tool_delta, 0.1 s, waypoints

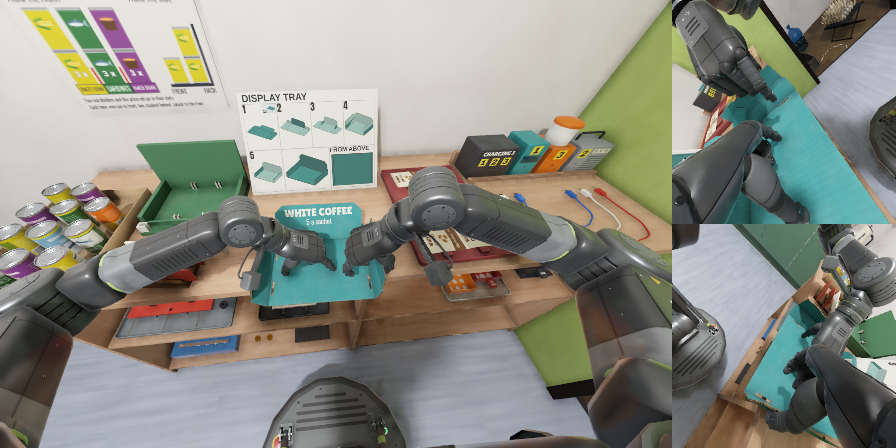R 71 422 245, 16 98 12, -99 17 -3, 40, tips 15 9 124, 15 84 126, 6 44 74, -10 40 66, -22 39 60. L -59 482 283, 0 99 11, -99 1 -12, 72, tips 15 13 122, 16 -103 124, 7 -43 74, -10 -40 66, -21 -39 60. Base. Head -5 44. Camera 495, 0 74 67, 100 -1 0

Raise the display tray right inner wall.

R499504500502500500497t499502500i500500500m500500500r500500500l500500500 L502501509500501501485t501495501i501511503m500500500r500500500l500500500 B500500500 E498500
